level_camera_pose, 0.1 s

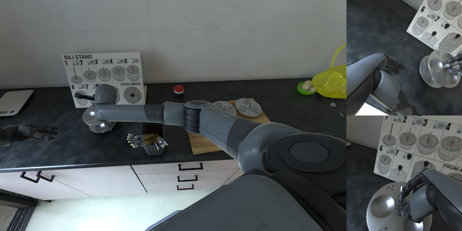R -372 536 475, -47 87 -14, -15 8 99, 3, tips 17 32 123, 25 59 125, 6 45 63, -14 43 56. L -499 505 317, 81 57 15, 52 -56 -64, 96, tips 17 13 122, 29 -106 123, 6 -107 125, -18 -107 121. Camera 654, 0 77 64, 100 0 0
R407634369453587486485508599003t500500500i500500500m500500500r500500500 L375626329581557515552444436096t500500500i500500500m500500500r500500500

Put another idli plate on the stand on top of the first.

R407635369452587486486508599000t503510497i499490496
